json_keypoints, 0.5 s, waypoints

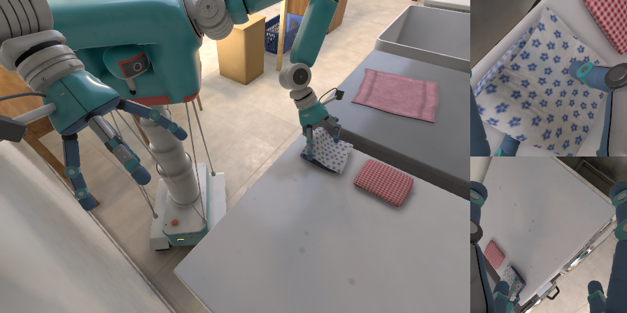R 557 165 328, 40 44 -80, -70 -42 -58, 126, tips 0 -73 123, 73 0 123, 0 73 124, -73 0 123. L 281 574 39, 40 44 -81, 53 61 59, 47, tips 0 34 123, 96 0 109, 0 -27 121, -92 0 113. Camera 768 296 572, -65 1 -76, 8 100 -6
{"right": {"points": [509.0, 111.4, 423.8, 608.0, 195.2, 369.8, 505.5, 134.3, 285.3], "thumb": [0.0, -72.9, 122.8], "index": [72.6, 0.0, 123.0], "middle": [0.0, 72.7, 123.6], "ring": [-72.6, 0.0, 123.0]}, "left": {"points": [233.6, 520.8, 135.4, 299.1, 594.0, 58.6, 263.1, 553.1, 18.7], "thumb": [0.0, 33.7, 122.8], "index": [95.8, 0.0, 109.0], "middle": [0.0, -27.2, 120.8], "ring": [-91.7, 0.0, 112.6]}}

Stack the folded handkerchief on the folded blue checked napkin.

{"right": {"points": [509.6, 111.7, 423.6, 608.5, 195.5, 369.4, 506.0, 134.7, 285.0], "thumb": [0.0, -73.4, 123.1], "index": [72.9, 0.0, 123.2], "middle": [0.0, 72.8, 123.7], "ring": [-72.9, 0.0, 123.2]}, "left": {"points": [231.7, 519.5, 141.0, 299.7, 595.4, 65.2, 254.1, 543.6, 18.4], "thumb": [0.0, 33.2, 123.2], "index": [96.2, 0.0, 108.1], "middle": [0.0, -43.7, 124.1], "ring": [-96.2, 0.0, 108.3]}}
